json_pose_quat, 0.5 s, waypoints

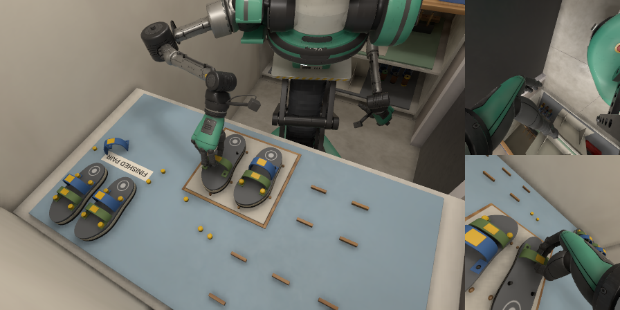R 489 -255 928, 0 -1 -100, 95 -30 1, 17, tips 15 30 124, 24 62 125, 6 62 125, -10 43 56, -22 42 51. L 12 275 653, -77 -19 -61, -25 -78 57, 96, tips 15 12 123, 21 -106 124, 4 -106 125, -13 -107 122, -28 -104 102. Base. Camera 925 -57 1596, -55 -19 -81, -18 98 -10
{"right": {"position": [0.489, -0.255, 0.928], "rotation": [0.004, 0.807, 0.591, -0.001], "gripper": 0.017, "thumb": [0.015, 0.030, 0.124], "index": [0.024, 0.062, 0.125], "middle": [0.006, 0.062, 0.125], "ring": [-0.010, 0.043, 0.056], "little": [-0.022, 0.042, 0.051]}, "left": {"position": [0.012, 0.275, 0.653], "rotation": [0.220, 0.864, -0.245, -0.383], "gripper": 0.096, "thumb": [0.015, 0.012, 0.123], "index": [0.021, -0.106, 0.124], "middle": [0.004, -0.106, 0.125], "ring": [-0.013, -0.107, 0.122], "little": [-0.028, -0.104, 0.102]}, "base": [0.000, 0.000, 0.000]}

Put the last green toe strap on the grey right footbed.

{"right": {"position": [0.488, -0.255, 0.926], "gripper": 0.002, "thumb": [0.016, 0.043, 0.120], "index": [0.023, 0.056, 0.123], "middle": [0.006, 0.055, 0.123]}}
